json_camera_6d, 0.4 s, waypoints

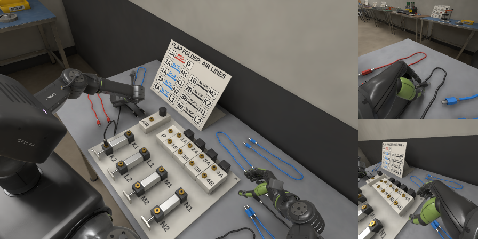R 218 210 749, -64 26 73, 47 -61 63, 60, tips 15 10 125, 21 84 125, 4 85 125, -12 85 122, -28 87 110. L -321 -111 1234, -12 9 99, 99 -5 13, 5, tips 15 -31 124, 16 -58 126, 7 -43 74, -10 -40 66, -21 -39 59. Base. Camera 826, 6 -70 -71
{"right": {"position": [0.218, 0.210, 0.749], "rotation": [-0.608, -0.746, -0.271, 0.472, -0.615, 0.632], "gripper": 0.060, "thumb": [0.015, 0.010, 0.125], "index": [0.021, 0.084, 0.125], "middle": [0.004, 0.085, 0.125], "ring": [-0.012, 0.085, 0.122], "little": [-0.028, 0.087, 0.110]}, "left": {"position": [-0.321, -0.111, 1.234], "rotation": [-0.065, -0.994, 0.085, 0.990, -0.054, 0.129], "gripper": 0.005, "thumb": [0.015, -0.031, 0.124], "index": [0.016, -0.058, 0.126], "middle": [0.007, -0.043, 0.074], "ring": [-0.010, -0.040, 0.066], "little": [-0.021, -0.039, 0.059]}, "base": [0.000, 0.000, 0.000]}

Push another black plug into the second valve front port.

{"right": {"position": [0.218, 0.210, 0.750], "rotation": [-0.608, -0.746, -0.271, 0.472, -0.614, 0.632], "gripper": 0.060, "thumb": [0.015, 0.010, 0.125], "index": [0.021, 0.084, 0.125], "middle": [0.004, 0.085, 0.125], "ring": [-0.012, 0.085, 0.122], "little": [-0.028, 0.087, 0.110]}, "left": {"position": [-0.320, -0.111, 1.234], "rotation": [-0.065, -0.994, 0.085, 0.990, -0.054, 0.129], "gripper": 0.000, "thumb": [0.018, -0.064, 0.110], "index": [0.022, -0.026, 0.109], "middle": [0.007, -0.043, 0.070], "ring": [-0.010, -0.040, 0.062], "little": [-0.021, -0.039, 0.056]}, "base": [0.000, 0.000, 0.000]}
